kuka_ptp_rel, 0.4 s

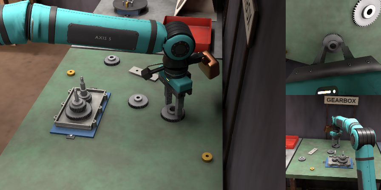R joints 21 23 79 0 78 -21, 827 -295 874, -1 0 -100, 0 100 0, 48. Camera 379 -986 1563, 35 70 -62, 89 -46 -1

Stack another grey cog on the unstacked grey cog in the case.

PTP_REL {A1 -0.01, A2 0.08, A3 0.39, A4 0.00, A5 -0.48, A6 0.01}
